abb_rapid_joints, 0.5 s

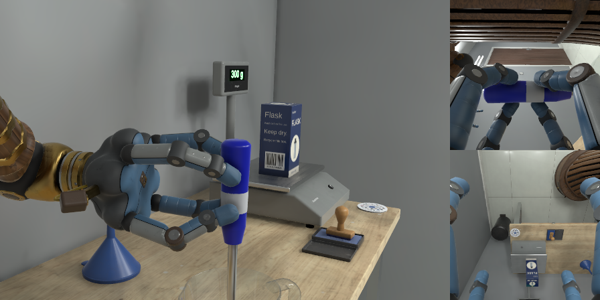R joints -28 115 71 107 60 99 4, 524 -489 699, 0 0 -100, 0 100 0, 195, tips 0 -110 179, 109 0 179, 0 109 179, -109 0 179. L joints 99 72 -130 96 142 -103 -81, 235 378 272, -50 -87 -1, -62 36 -70, 41, tips 0 31 177, 30 3 178, -3 -30 178, -30 -3 178. Torso joints 600. Camera -282 546 422, 94 -29 -19, -29 -96 2
T_ROB_R: MoveAbsJ [-27.5,115.1,71.5,106.8,60.4,98.8,4.3], vmax, fine, tool0;
T_ROB_R: g_MoveTo 195.4;
T_ROB_R: Set_thumb [0.0,-109.6,178.9];
T_ROB_R: Set_index [109.4,-0.1,179.0];
T_ROB_R: Set_middle [0.0,109.4,179.0];
T_ROB_R: Set_ring [-109.4,-0.1,179.0];
T_ROB_L: MoveAbsJ [99.1,71.8,-130.3,96.3,141.7,-103.3,-81.2], vmax, fine, tool0;
T_ROB_L: g_MoveTo 41.5;
T_ROB_L: Set_thumb [0.0,31.2,177.4];
T_ROB_L: Set_index [30.4,3.1,177.6];
T_ROB_L: Set_middle [-3.0,-29.9,177.7];
T_ROB_L: Set_ring [-29.6,-2.6,177.6];
Set_torso [599.6];

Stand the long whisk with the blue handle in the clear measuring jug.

T_ROB_R: MoveAbsJ [-27.6,115.1,71.5,106.8,60.4,98.8,4.3], vmax, fine, tool0;
T_ROB_L: MoveAbsJ [98.0,68.9,-131.6,91.8,139.1,-103.4,-83.6], vmax, fine, tool0;
T_ROB_L: g_MoveTo 26.0;
T_ROB_L: Set_thumb [-2.0,21.2,173.4];
T_ROB_L: Set_index [16.2,-8.8,170.6];
T_ROB_L: Set_middle [9.6,-14.8,170.6];
T_ROB_L: Set_ring [-15.6,9.2,170.7];
